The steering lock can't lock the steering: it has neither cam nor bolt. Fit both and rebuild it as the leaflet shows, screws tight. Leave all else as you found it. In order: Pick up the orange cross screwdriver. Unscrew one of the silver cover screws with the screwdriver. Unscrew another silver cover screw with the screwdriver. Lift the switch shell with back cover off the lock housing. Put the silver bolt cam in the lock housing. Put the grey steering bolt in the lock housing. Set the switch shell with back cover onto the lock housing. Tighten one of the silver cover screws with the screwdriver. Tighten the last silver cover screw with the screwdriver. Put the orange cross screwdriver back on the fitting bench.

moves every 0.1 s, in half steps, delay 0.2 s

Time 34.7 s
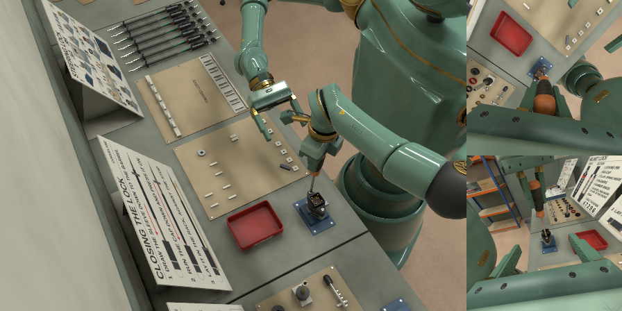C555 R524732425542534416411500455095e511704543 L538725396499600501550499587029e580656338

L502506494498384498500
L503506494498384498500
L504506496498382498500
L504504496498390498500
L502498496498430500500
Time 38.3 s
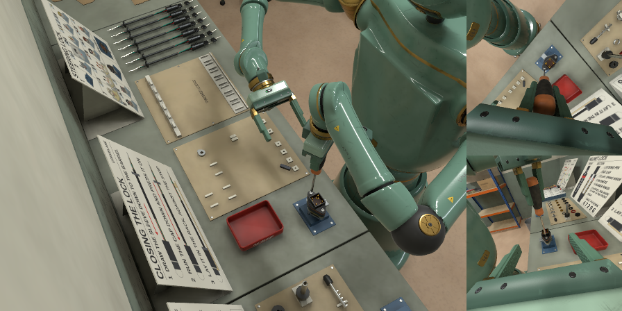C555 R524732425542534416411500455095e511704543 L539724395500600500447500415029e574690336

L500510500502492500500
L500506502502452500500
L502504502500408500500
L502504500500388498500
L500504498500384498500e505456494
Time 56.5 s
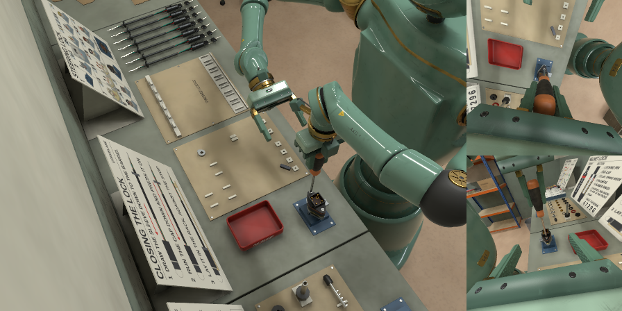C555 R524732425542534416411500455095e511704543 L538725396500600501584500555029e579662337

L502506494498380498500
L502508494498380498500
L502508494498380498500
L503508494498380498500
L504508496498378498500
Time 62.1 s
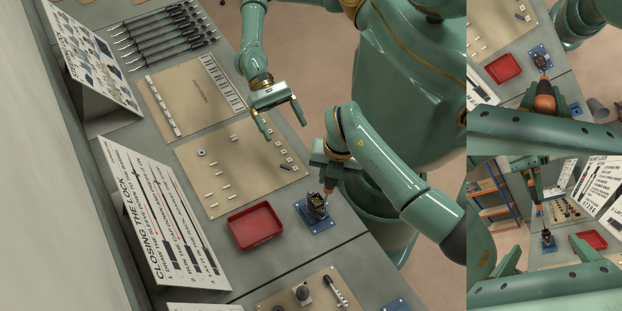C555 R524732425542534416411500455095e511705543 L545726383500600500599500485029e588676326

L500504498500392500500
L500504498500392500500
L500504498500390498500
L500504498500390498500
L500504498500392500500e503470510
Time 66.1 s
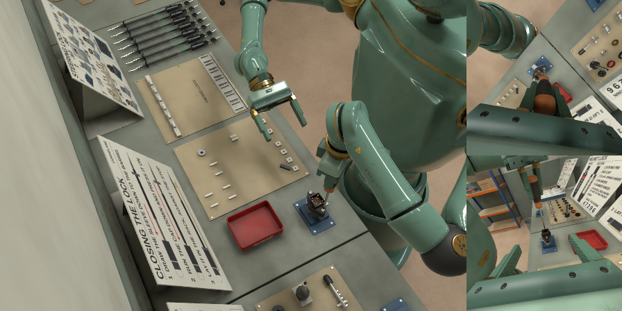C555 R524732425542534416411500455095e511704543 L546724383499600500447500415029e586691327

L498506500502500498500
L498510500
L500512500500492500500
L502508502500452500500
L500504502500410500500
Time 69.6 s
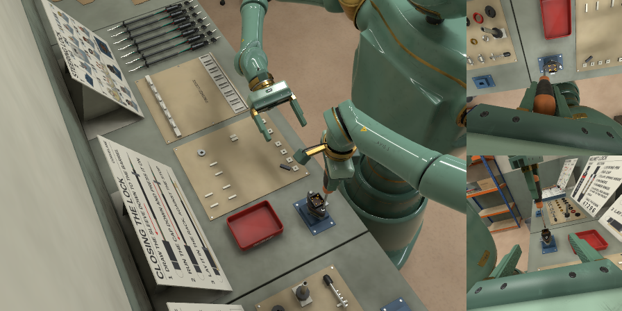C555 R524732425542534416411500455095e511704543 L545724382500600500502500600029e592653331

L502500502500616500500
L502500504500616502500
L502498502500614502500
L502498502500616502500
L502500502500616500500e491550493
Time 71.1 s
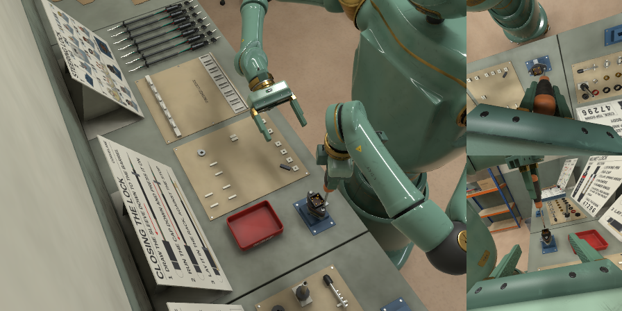C555 R524732425542534416411500455095e511704543 L546724383500600501485501401029e587687326

L502498502500524500500
L502498500500504500500
L500500500
hold
hold
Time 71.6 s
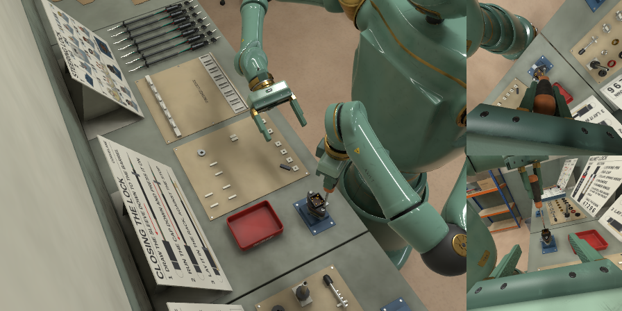C555 R524732425542534416411500455095e511704543 L546724383500600500447500415029e586691327

L500502500
L500506500
L500510502500498500500
L502512502500490500500
L502508502500452500500
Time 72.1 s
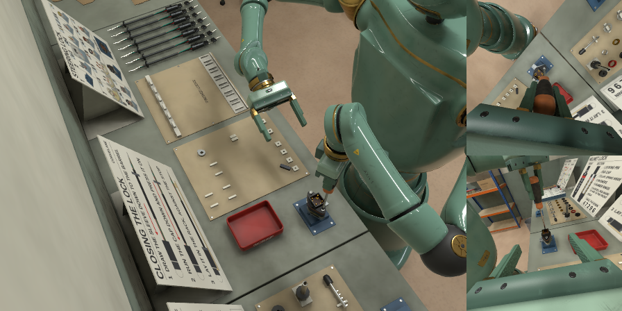C555 R524732425542534416411500455095e511704543 L545725383500600500447500415029e586692327

L500506502500410500500
L498506502500388500500
L498506500502382500500
L500506500502382500500
L500506500500384498500
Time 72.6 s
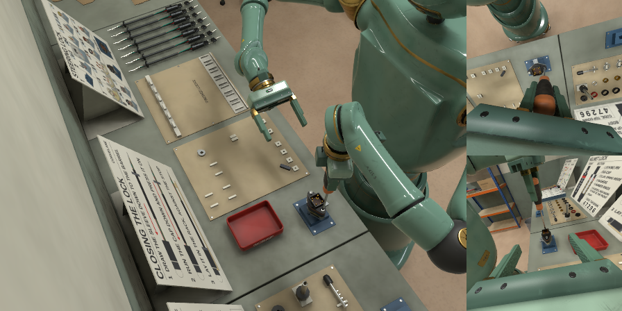C555 R524732425542534416411500455095e511704543 L545726383500600500512500401029e587686326

L498506500500382498500
L498506500502382500500e504466504
L498506500502382500500
L498506500500382500500
L498506498500382500500
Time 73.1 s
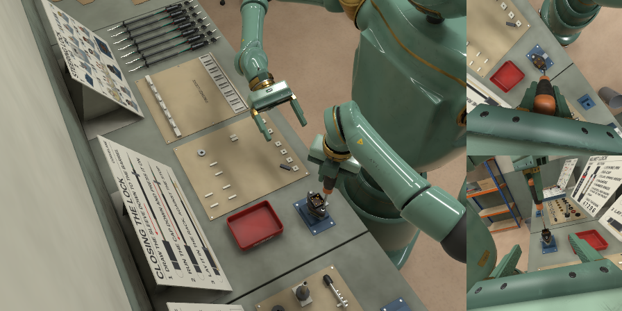C555 R524732425542534416411500455095e511704543 L545725383500600500593500464029e588674326

L498506498502384500500
L500506498502382500500
L500506498500382500500
L500506498500382500500
L500506496500382500500
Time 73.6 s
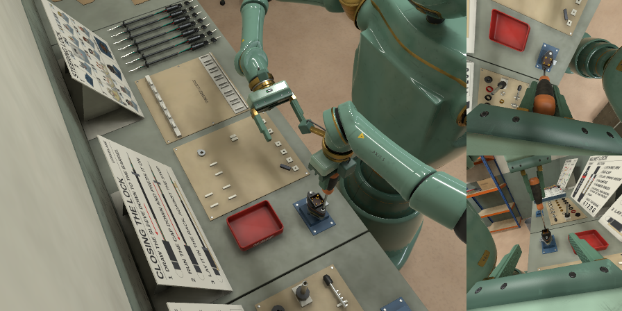C555 R524732425542534416411500455095e511704543 L545725383500600500575500567029e590663328

L500506496500382500500
L500506496500384500500
L500506498500384500500
L502506498500382500500
L502506498500382500500
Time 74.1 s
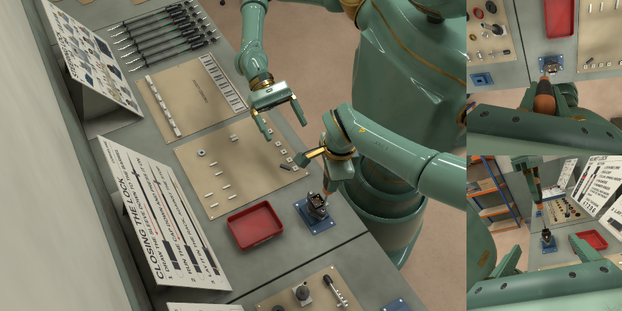C555 R524732425542534416411500455095e511704543 L545725382500600500477500597029e592652332

L502504498500390502500
L502496498498430500500
L500490500498482500500
L498488500500544500500
L500494500500590500500
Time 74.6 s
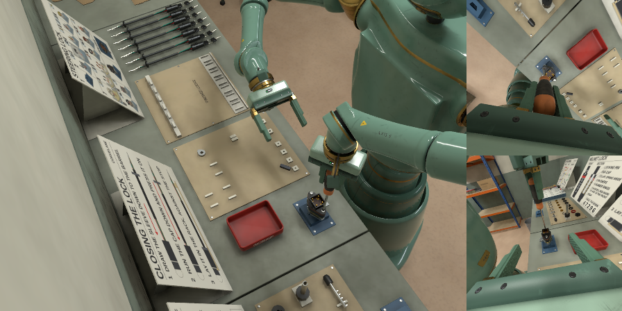C555 R524732425542534416411500455095e511704543 L545725382500600500412500547029e593641337

L500498500500610502500
L498500502500614502500
L498500502500616500500
L500498502500616500500
L500498502500616500500
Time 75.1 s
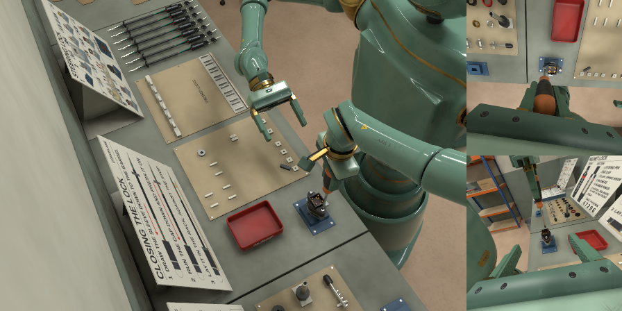C555 R524732425542534416411500455095e511704543 L545724382499600500480500598029e593649332

L500500502500616500500
L500500502500616502500
L502500502500616502500
L502500504498614500500e489546491
L502498504498614500500
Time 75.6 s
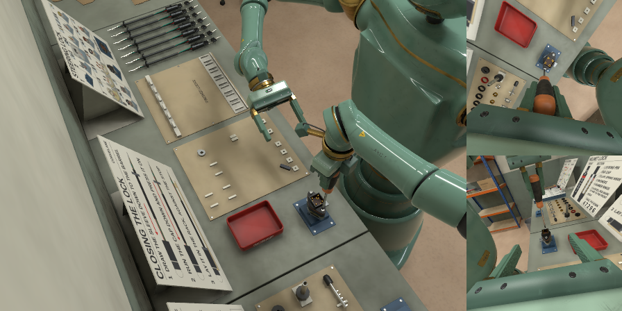C555 R524732425542534416411500455095e511704543 L544724383500600501578500563029e591661328

L500500502500616502500
L502500502500616502500
L504500502500616500500
L504498502500616500500
L502498502500616502500
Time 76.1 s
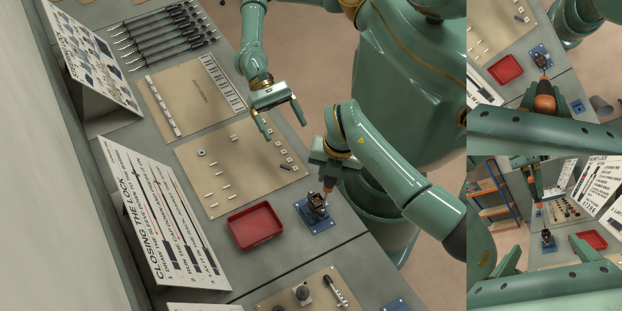C555 R524732425542534416411500455095e511705543 L545724383500600500592500461029e589673326

L502500500500614502500
L502500500500614500500e490548505
L502500500500616500500
L502500500500616502500
L502500498500608502500e496526504
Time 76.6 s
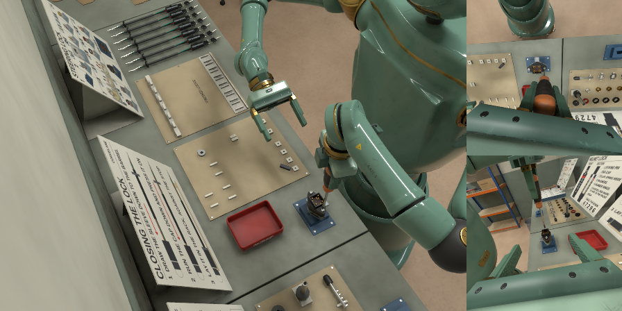C555 R524732425542534416411500455095e511705543 L545724383500600500508500400029e587684326

L502498500498568500500
L502498500500524500500
hold
hold
L502504502
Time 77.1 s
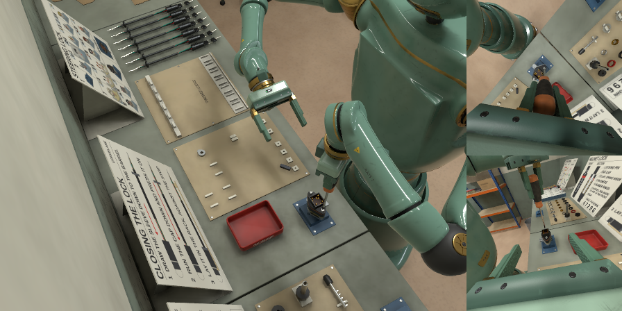C555 R524732425542534416411500455095e511704543 L545724383500600500447500415029e586690327

L502508502
L502510502498500500500
L502510500498492500500
L500506502500452500500
L500504502502408500500
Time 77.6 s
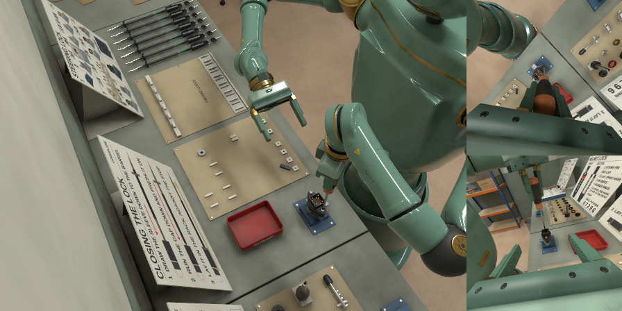C555 R524732425542534416411500455095e511704543 L546725383500600500448499415029e586692327

L500506502502386498500
L500506502500382498500
L500506502500384498500
L498506500502382500500
L498506500502382500500e506468500
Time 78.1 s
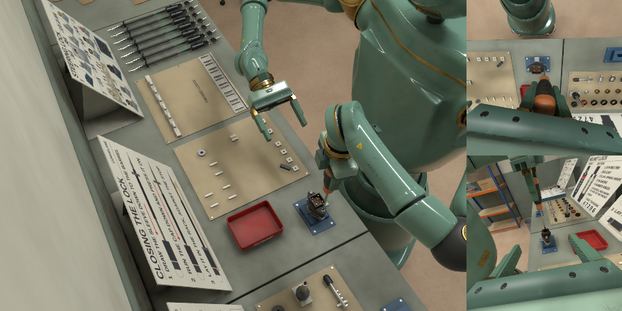C555 R524732425542534416411500455095e511705543 L545725383500600499533499406029e587682326

L498506500502382500500
L498506500500382500500
L498506498500382500500
L498506498502384500500
L498506498502382500500
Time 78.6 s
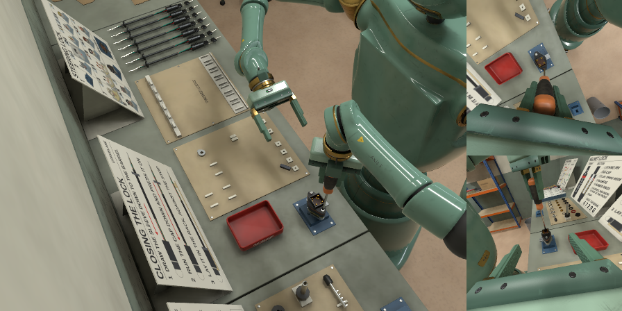C555 R524732425542534416411500455095e511705543 L545725383500600499599500486029e589671326

L500506498500382500500
L500506498500382500500
L500506496500382500500
L500506496500382500500
L500506498500382500500
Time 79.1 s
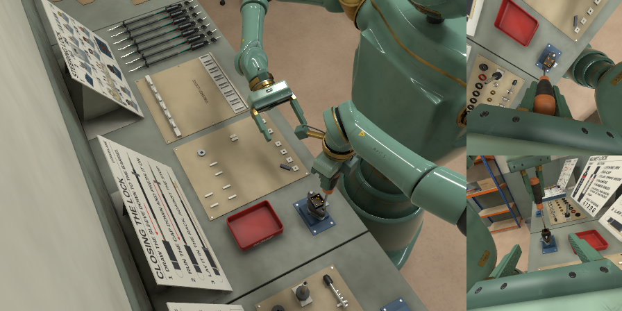C555 R524732425542534416411500455095e511705543 L545725383500600500559500581029e590660329

L500506498500382500500
L502506498500382502500
L502506498500382502500
L502506498500382500500
L502504498500390500500
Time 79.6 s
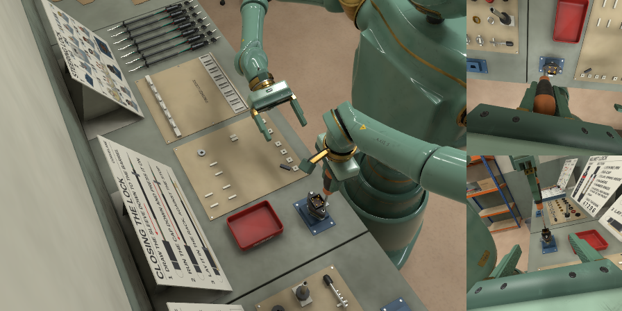C555 R524732425542534416411500455095e511705543 L545725382500600500456500590029e592649333

L502496498500430500500
L500488500500482500500
L500488500500544500500
L500494500498592500500
L498498500500610502500
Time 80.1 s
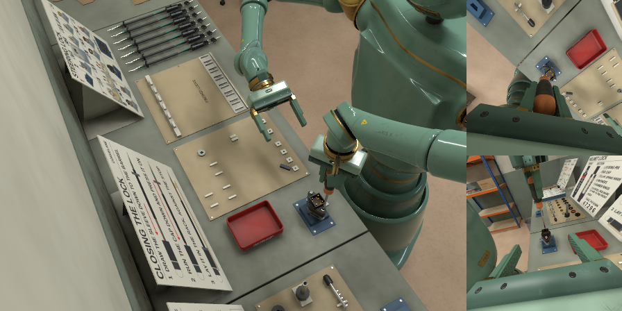C555 R524732425542534416411500455095e511705543 L545724382500600500414500552029e594641338

L498500502500614500500
L500500502500616500500
L498498502500616500500
L498498502500614500500
L500500502500616500500
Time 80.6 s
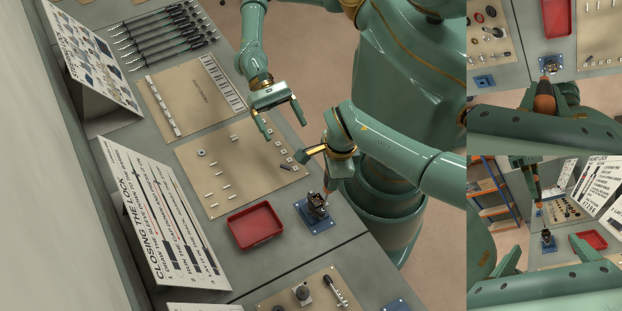C555 R524732425542534416411500455095e511704543 L545724382500600500502500600029e593651331

L500500504500616500500
L502500504500616502500
L502500502500614502500
L502500502500614500500
L502498502500616500500
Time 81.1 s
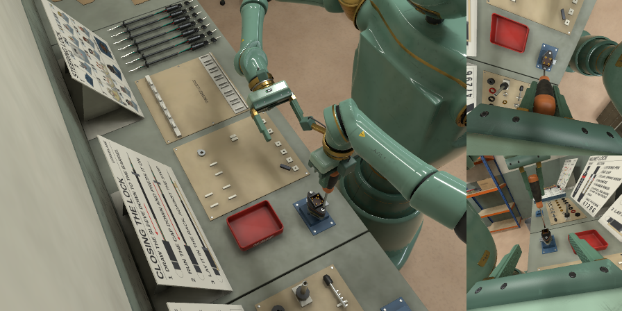C555 R524732425542534416411500455095e511704543 L545724383500600500589500545029e590663328

L502498502500616502500
L502500502500616502500e492548497
L502500502498616500500
L502500502498616500500
L502498502500616502500
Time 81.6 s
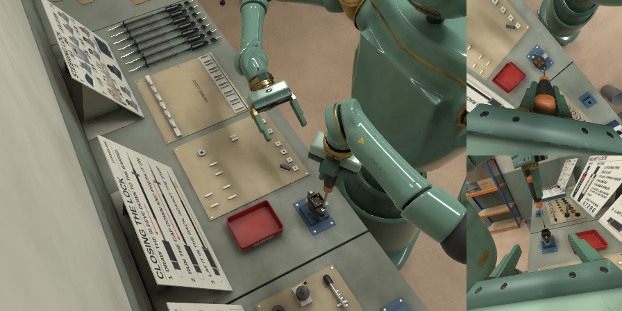C555 R524732425542534416411500455095e511704543 L545724383500600500581500441029e589674326

L504498500500616500500e494548500
L504500498500614500500
L502500500500616500500
L502500500500608500500
L502500500500566500500
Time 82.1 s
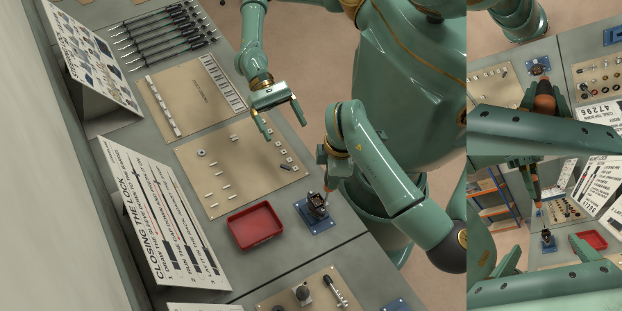C555 R524732425542534416411500455095e511704543 L545724383500600500486500401029e586686326

L502500500500524500500
hold
hold
L500502500
L500504500500500502500
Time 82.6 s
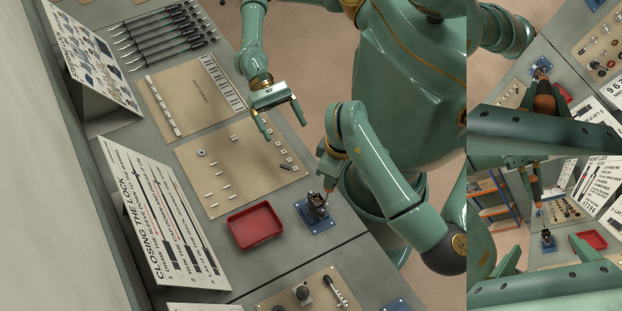C555 R524732425542534416411500455095e511704543 L546724383500600500447500415029e586691327

L500508502
L502510502500492500500
L500508502502452500500
L500504500502410500500
L500504500500388498500
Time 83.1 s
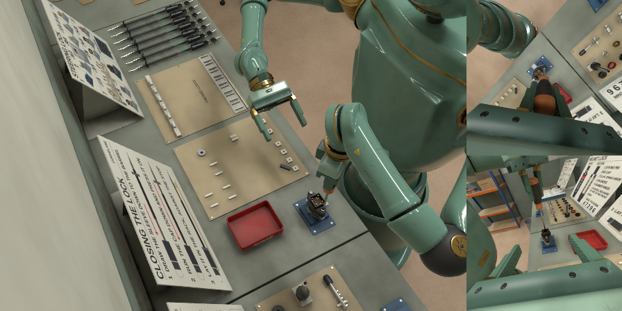C555 R524732425542534416411500455095e511704543 L546725383500600500453500412029e586692327

L498504502500382498500
L498504502500382498500
L500504500502384500500
L500504500502382500500
L498504500502382500500e504470502
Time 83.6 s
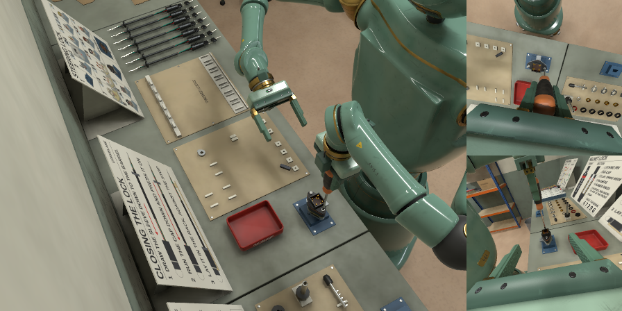C555 R524732425542534416411500455095e511704543 L545725383500600500552500415029e587681326

L498504500502382498500
L498504500502384500500
L498504498500384500500
L498504498500382500500
L498504498502382500500
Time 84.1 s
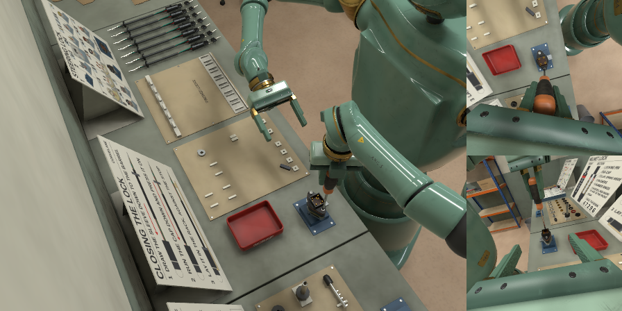C555 R524732425542534416411500455095e511704543 L545725383500600500600500506029e589671326

L500504498500382500500
L500504498500384500500
L500504498500382502500
L500504496500382502500
L500504496500382500500
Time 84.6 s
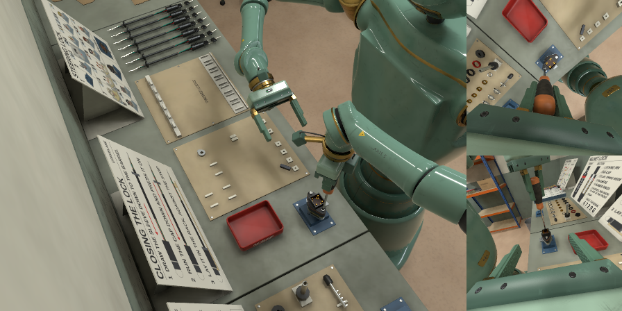C555 R524732425542534416411500455095e511704543 L545725383500600500541500591029e591659329

L500504498500382500500
L502504498500382500500
L502504500500382500500
L502504498500390500500
L500496498500432502500
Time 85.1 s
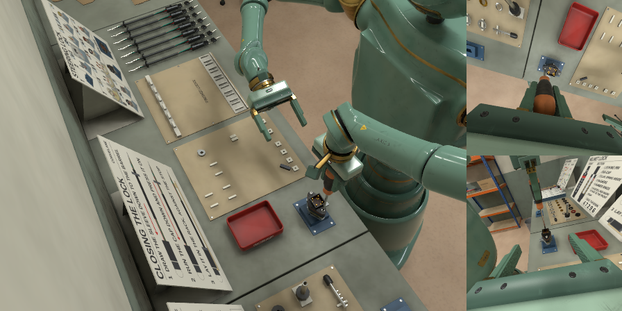C555 R524732425542534416411500455095e511704543 L545725382500600501438500578029e593648333

L500488498498482502500
L500486500498542500500
L500492502498592500500
L498500500500612500500
L498500500500614500500
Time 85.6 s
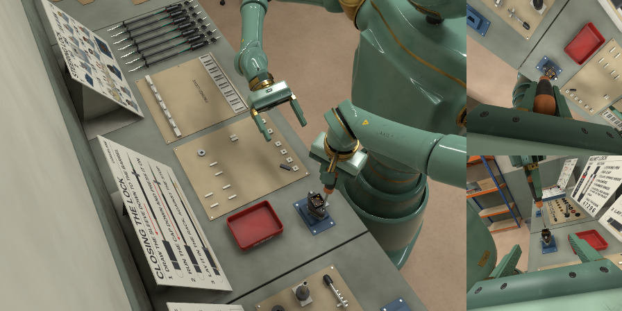C555 R524732425542534416411500455095e511704543 L545723382500600500425500566029e594643336

L500500502500616500500
L500498502500616502500
L500498502500616502500
L500500502500616500500
L500500504498614500500
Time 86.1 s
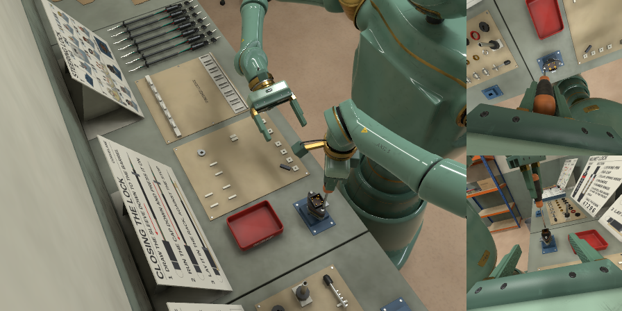C555 R524732425542534416411500455095e511704543 L545723382499600501524500597029e592655330

L500500504498616502500
L500500504500616502500
L502500502500616500500
L502498502498616500500
L502498502498616502500
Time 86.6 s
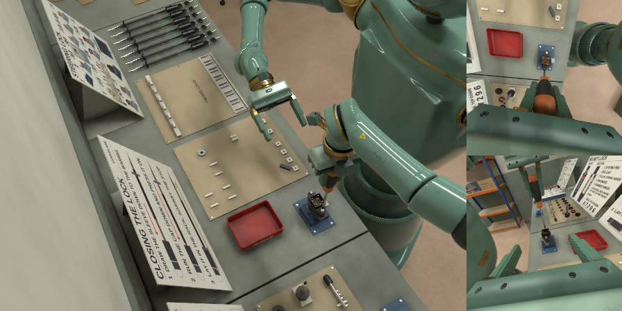C555 R524732425542534416411500455095e511704543 L545723383500600501597500524029e590666327

L504500502500614502500e494546497
L504500502500614500500
L502500500500616500500
L502500500500616502500
L504498502500616502500e492548503
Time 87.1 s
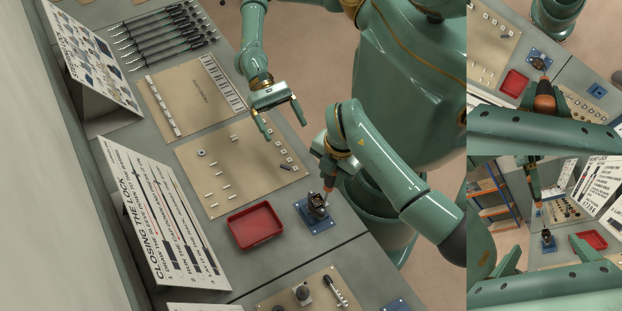C555 R524732425542534416411500455095e511704543 L545723383500600500566500425029e588677326

L504498500498616502500
L502500500498616500500
L502500500500606500500
L502500500500566500500e498510502
L500500500500524500500
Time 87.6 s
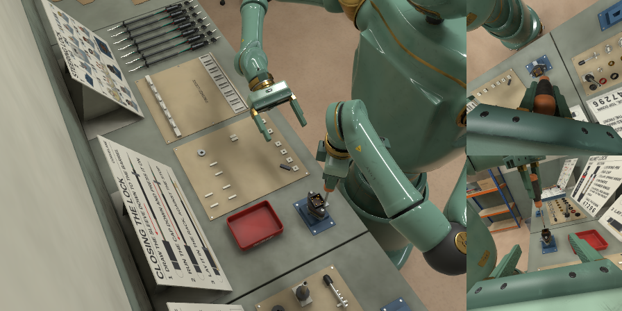C555 R524732425542534416411500455095e511704543 L546723383500600500465500406029e586689327

L500498500
hold
hold
L500502500
L500506500
L502510500
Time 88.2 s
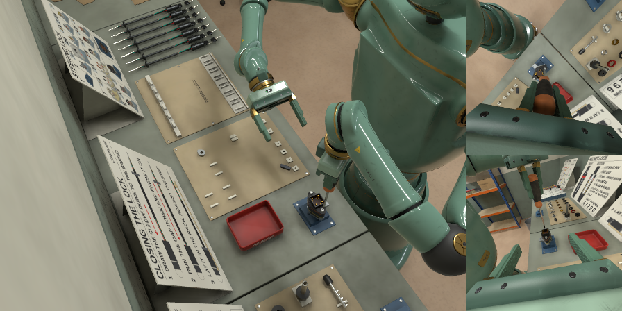C555 R524732425542534416411500455095e511705543 L546723383500600500447500415029e586690327

L502512500500492500500
L500508502500452500500
L500504502500408498500
L500504502500388498500
L500504500502384498500
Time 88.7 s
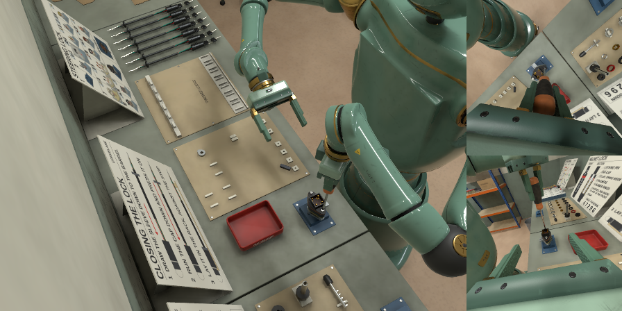C555 R524732425542534416411500455095e511704543 L545725383499600500460500408029e586690327

L500504500502382500500e506464500
L498504500500382500500
L498504500500382498500
L498504500502382498500
L498504498500382500500
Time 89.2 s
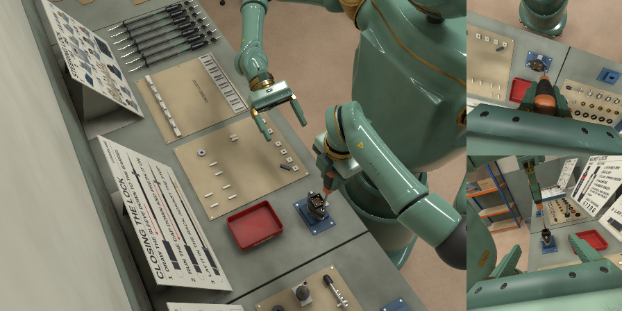C555 R524732425542534416411500455095e511704543 L545725383499600500561500421029e588678326

L498504498500382500500
L498504498500384500500
L500504498500382500500
L500504498500382500500
L500506496500382500500e506472505
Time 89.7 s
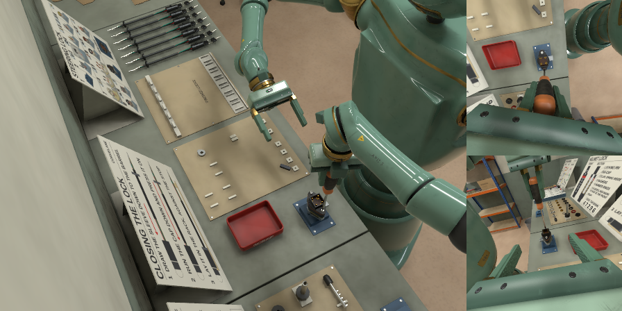C555 R524732425542534416411500455095e511704543 L545725383500600500598500518029e590667327

L500506496500382500500
L500506496500382500500
L500506496500384500500
L502506498500384500500
L502506498500382500500
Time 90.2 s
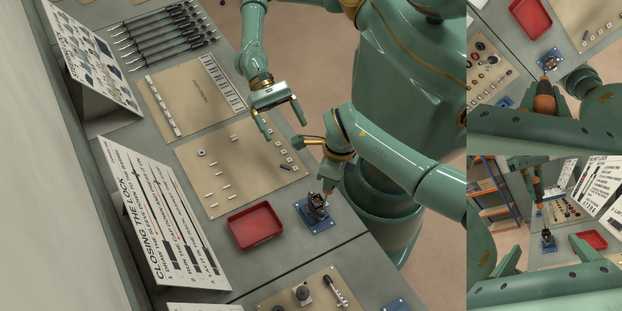C555 R524732425542534416411500455095e511705543 L545725382500600500530500595029e592657329

L502506498500382500500
L502506498500382500500
L502504498498390500500
L502496498498430500500
L500488498498482500500
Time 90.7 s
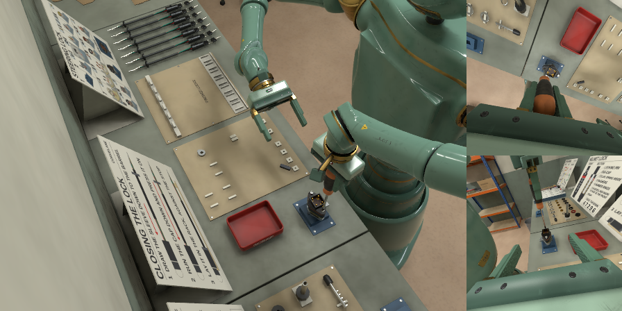C555 R524732425542534416411500455095e511705543 L545725382500600501430499571029e593646335

L500488498498542500500
L500494500498590500500
L498498500500612500500
L498498500500614500500
L498500502500616500500
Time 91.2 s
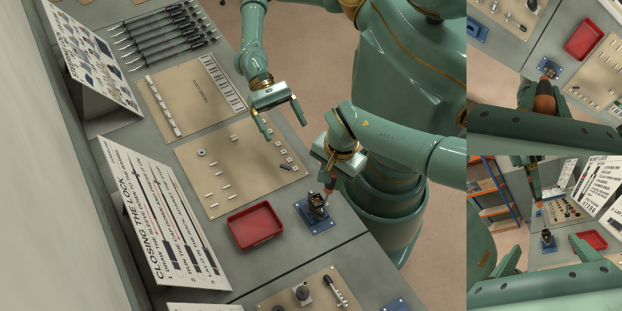C555 R524732425542534416411500455095e511705543 L545723382500600500433500574029e594645335

L498500502500616500500
L498500502500616500500
L500498502500614502500
L500498504500614502500
L500500504500616500500
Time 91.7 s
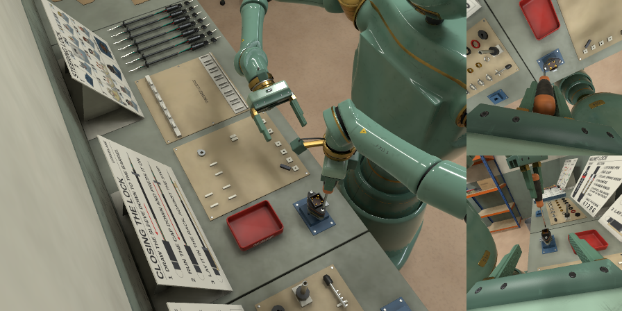C555 R524732425542534416411500455095e511705543 L544723382500600500534500594029e592657329

L500500504498616500500
L502500502500616502500
L504500502500616502500
L504498502500614500500
L502498504498614500500
